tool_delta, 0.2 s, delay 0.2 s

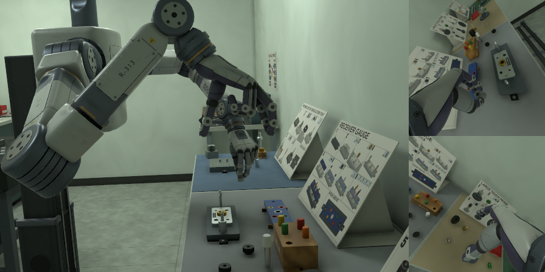R 53 120 784, 0 100 0, 100 0 -2, 96, tips 15 -12 123, 23 106 124, 6 106 125, -10 40 66, -21 39 59. L 99 352 1365, 1 100 0, -33 1 95, 13, tips 15 -31 124, 24 -59 125, 6 -59 125, -10 -42 56, -22 -42 51. Base. Camera 475, -1 16 99, 100 5 0

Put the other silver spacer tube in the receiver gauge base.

R500500500t500500500i499500500m500500500r500500500l501500501 L572492502500500500487t502483495i498509497m500508496r500498499l500500500 B500500500
